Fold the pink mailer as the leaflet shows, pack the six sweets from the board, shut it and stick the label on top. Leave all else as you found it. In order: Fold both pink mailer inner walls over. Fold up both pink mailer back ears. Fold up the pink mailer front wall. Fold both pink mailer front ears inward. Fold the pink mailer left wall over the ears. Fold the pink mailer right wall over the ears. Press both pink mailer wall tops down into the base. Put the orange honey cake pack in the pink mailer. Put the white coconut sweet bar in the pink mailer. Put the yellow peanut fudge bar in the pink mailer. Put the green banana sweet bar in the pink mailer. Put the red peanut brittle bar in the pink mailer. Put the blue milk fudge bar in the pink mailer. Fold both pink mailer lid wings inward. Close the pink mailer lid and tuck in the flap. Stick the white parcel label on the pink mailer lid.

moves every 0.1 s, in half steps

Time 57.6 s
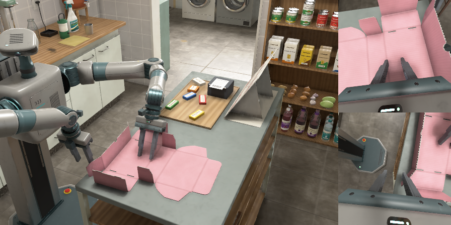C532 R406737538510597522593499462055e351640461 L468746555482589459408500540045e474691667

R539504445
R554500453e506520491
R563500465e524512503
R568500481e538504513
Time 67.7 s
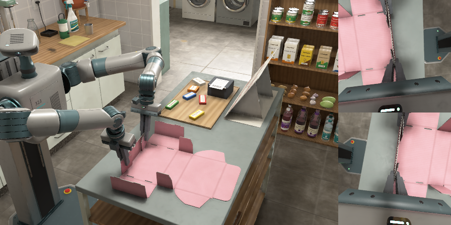C532 R449738536509597521592500461012e378646473 L466738577491597478407500536007e472679677

R508500500502498498540
R512498492500498500512
R511498486
R507498477500500500500
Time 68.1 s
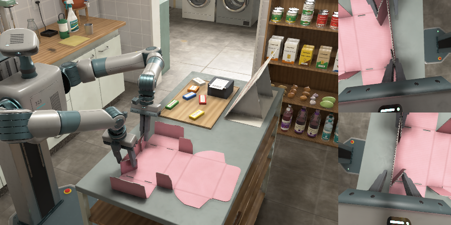C532 R450738535509597522593500462055e379647473 L465738577491597478407500536007e472679676

R495498460
R482496443
R469494429e450510460
R461490428e443506461
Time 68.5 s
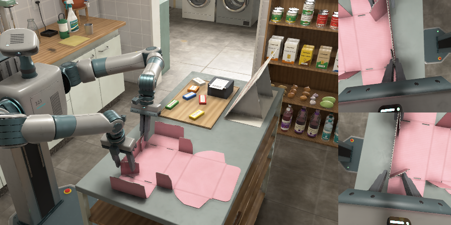C532 R449738528509597522593500462055e374649468 L465738577491597478407500536007e472679676

R466478443
R476464462500498500500
R493440476498492500500
R510422482496484499500
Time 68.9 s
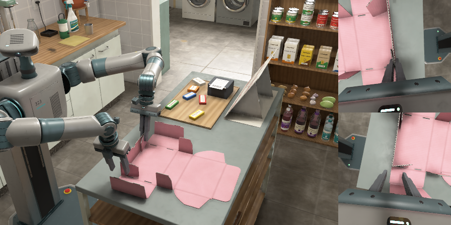C532 R445733520510597522593499463055e367648464 L465738576491597478407500536007e472679676

R533416481492468498500
R555422482491448496500
R580444481487424495500e581506549
R599468479485404495500e605522561
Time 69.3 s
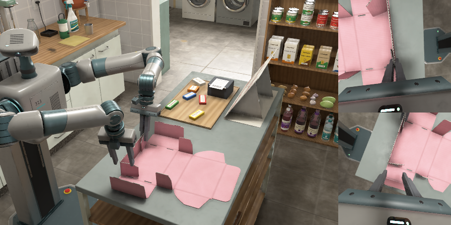C532 R452721516506598520599496486055e371646468 L465738577491597478407500536007e472679676

R611490480485390495500e622536575
R617502479485382495500
R618510477486382497500
R615514479488382499500
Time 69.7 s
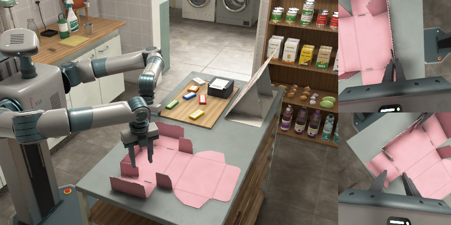C532 R470720513498599514589495546055e390653480 L465738577491597478407500536007e472679676

R607518479490392500500
R598522483494402501500
R575520486494422501500
R553518492496442501500
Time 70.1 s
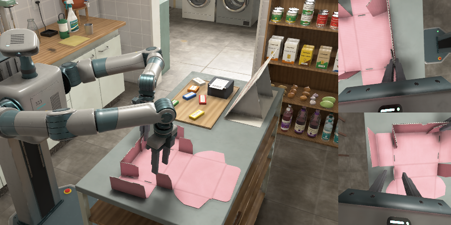C532 R487723510491599508552498586055e408662498 L465738577491597478407500536007e472679676

R528510494496464499500
hold
hold
hold
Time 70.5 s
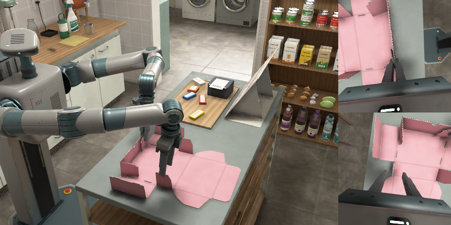C532 R491724509490599505538499593055e412665504 L465738577491597477407500536007e472679676

R498500500
hold
hold
R494518499500500500484
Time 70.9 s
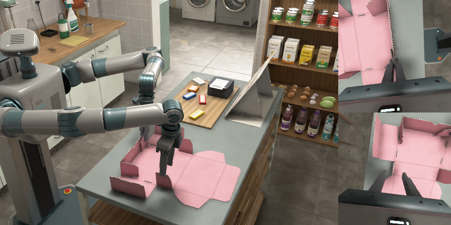C532 R491725509490599505538499593055e413665504 L465738577491597477407500536007e472679676

R492538498
R490562500
R490570500
R489566502
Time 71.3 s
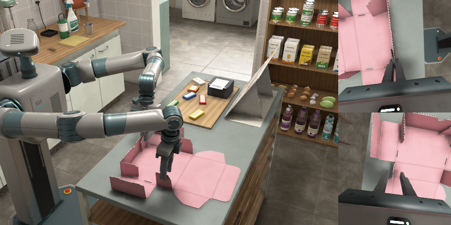C532 R491731509490599505538499593039e412669501 L465738577491597478407500536007e472679676

R489556504e503524488
R491536502
hold
hold
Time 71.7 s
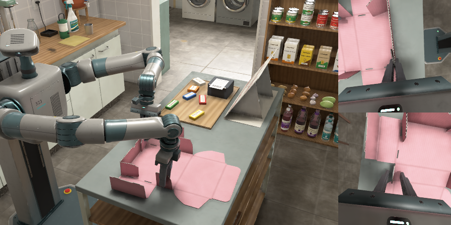C532 R489740509490599505538499593039e411671499 L465738577491597478407500536007e472679676

hold
hold
hold
hold
R496496501
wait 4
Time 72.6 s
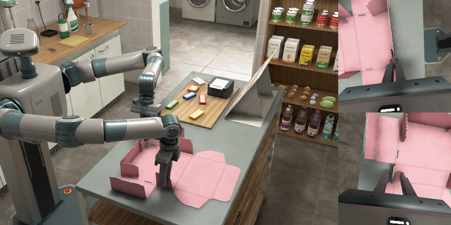C532 R489740509490599505538499593039e411671498 L465738577491597478407500536007e472679676

R496498501498502500460 L496498499500500500540
L496498499500500500540
L496498499500500500534
R496498499500500500500
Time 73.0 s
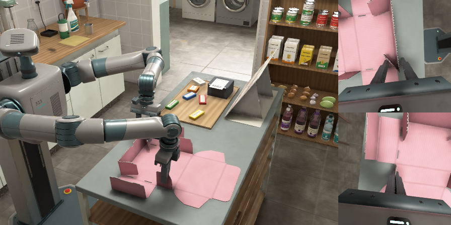C532 R489740509490599504538500592002e411670498 L465738577491597478407500536055e472679676

hold
hold
L499498496
L501498488500504500500
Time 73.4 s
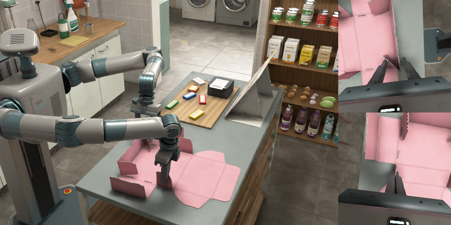C532 R489740509490599504538500592002e411671498 L465738577491597478407500536056e472679676

R496496501499500496500 L504498482
R494494501496500489500 L510498482
R491490502490500479500 L517498489
R487488501488500471500 L518498500
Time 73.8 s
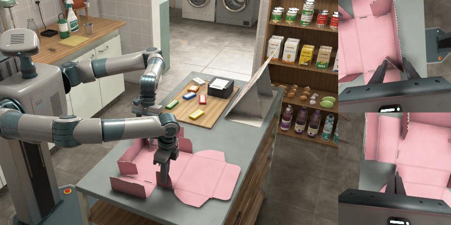C532 R489739509494600502538500592002e408668495 L467738574490597478407499538056e473679674

R485488505484500462500 L522498519
R482488506483498455500 L526498541
R480488508480498450500 L529498562
R479488510479498448500 L527494580
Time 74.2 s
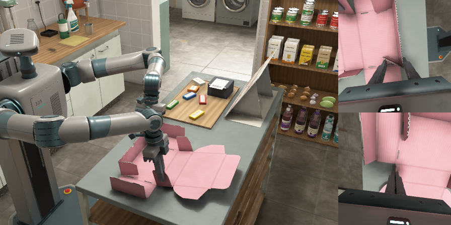C532 R487737510516598493539500592002e397660484 L471738579490597478407499538056e472680678

R477490511477498446500 L522486575
R475492511478498444500 L514472556e487490550
R475496511478498444500 L511450533500506498500e491476523
R475498511479496446500 L513426515501512496500e494460499
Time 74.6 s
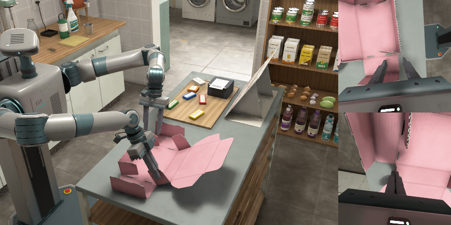C532 R484736511545587481539500592002e387654476 L474734589490597477408500538056e470679688

R477500511480498452500 L523412497503528495500
R479502510481498457500 L537408480505550489500
R482502508484498462500 L549422466505574485500
R484502507487498466500 L560442454506596481500
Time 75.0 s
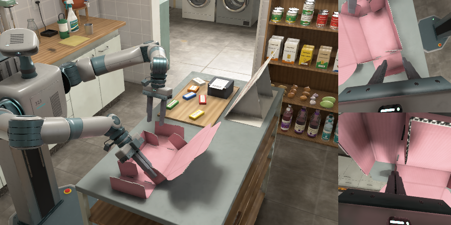C532 R480736513566570473538500592002e385655473 L479721587490598481418503558056e470672682

R489502504491498475500e507520497 L565462447509612479500
R493502503495500487500e506512499 L570476444509620479500
L570488444510624482500
L570496444510624484500
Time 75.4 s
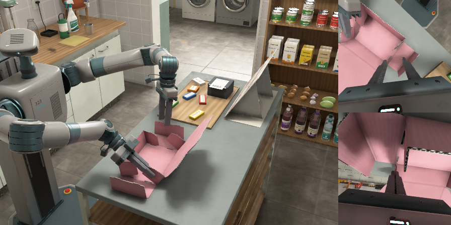C532 R479736514573561471537500593002e385657473 L490716579491599491468506594056e472670664

L565508449509616488500
L555522455509602490500
L542544467508578494500
L525566479505554495500
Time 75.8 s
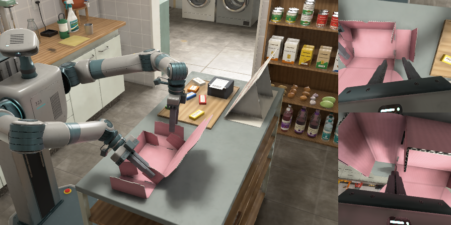C532 R479736514573561471537500593002e385657473 L500719571494600500525502597056e472671648

L513580489503530497500
L505586497
L500574500500506498500e506536501
L498558502
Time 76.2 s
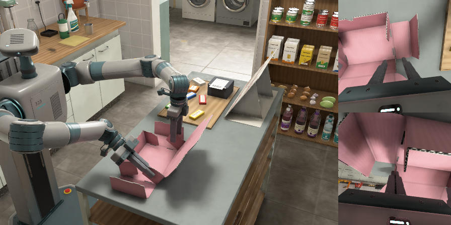C532 R479736514573561471537500593002e385657473 L502731570495600502538500593056e473678646

L496536501
hold
hold
hold
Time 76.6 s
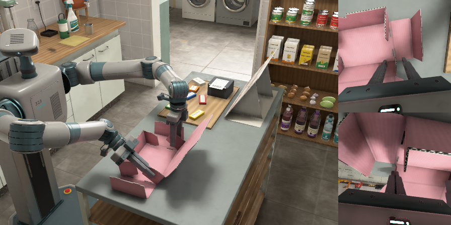C532 R479736514573561471537500593002e385657473 L501736570495600502538500592056e473680647

hold
L498498500500500500460
L498498500500500500460
L498498502500500500460
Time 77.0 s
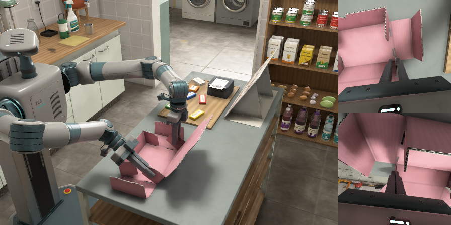C532 R479736514573561471537500593002e385657473 L501736569495600502538500592005e473680647

L498498502500500500483
hold
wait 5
R500502500500500500538
hold
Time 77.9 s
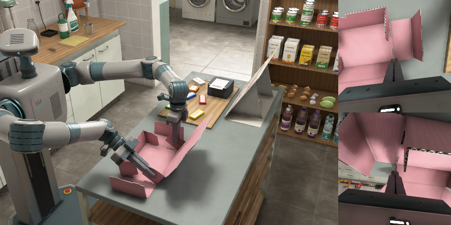C532 R479736514573561471537500593002e385657473 L501736570495600502538500593002e473680647

hold
hold
hold
hold
